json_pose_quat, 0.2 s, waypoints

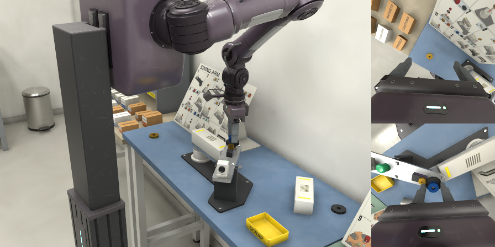R 363 -60 184, 0 0 -100, 47 88 0, 38. L 426 446 253, -1 0 -100, 40 -92 0, 110. Base. Camera -475 -977 772, 53 75 -40, 82 -58 -1
{"right": {"position": [0.363, -0.060, 0.184], "rotation": [0.001, -0.241, -0.971, 0.000], "gripper": 0.038}, "left": {"position": [0.426, 0.446, 0.253], "rotation": [0.000, 0.979, 0.205, -0.003], "gripper": 0.110}, "base": [0.000, 0.000, 0.000]}

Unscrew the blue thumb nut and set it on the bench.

{"right": {"position": [0.363, -0.059, 0.185], "rotation": [0.001, -0.374, -0.928, 0.000]}, "left": {"position": [0.426, 0.447, 0.252]}}
